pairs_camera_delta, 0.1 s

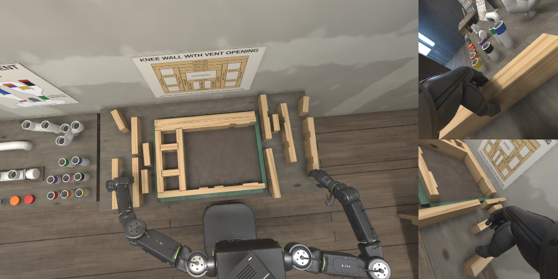R 553 214 1190, 1 21 98, -54 -82 18, 49, tips 13 9 104, 18 70 105, 4 70 106, -10 70 103, -23 71 92. L -566 267 1375, 1 20 98, 100 -9 1, 43, tips 13 -12 105, 18 -67 105, 3 -67 106, -10 -67 102, -23 -68 92. Base. Camera 1460, 0 -20 -98

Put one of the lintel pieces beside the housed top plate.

R: position x=+0 y=+0 z=+0 grip=+1 thumb thumb_x=+0 thumb_y=+0 thumb_z=+1 index index_x=+0 index_y=+0 index_z=+0 middle middle_x=+0 middle_y=+0 middle_z=+0 ring ring_x=+0 ring_y=+1 ring_z=+0 little little_x=+0 little_y=+0 little_z=+0 | L: position x=+0 y=+0 z=+0 grip=-8 thumb thumb_x=+0 thumb_y=-4 thumb_z=+0 index index_x=+0 index_y=+5 index_z=+0 middle middle_x=+0 middle_y=+6 middle_z=+0 ring ring_x=+0 ring_y=+5 ring_z=+0 little little_x=+0 little_y=+6 little_z=+0 | base forward=+0 left=+0 turn_left=+0.0
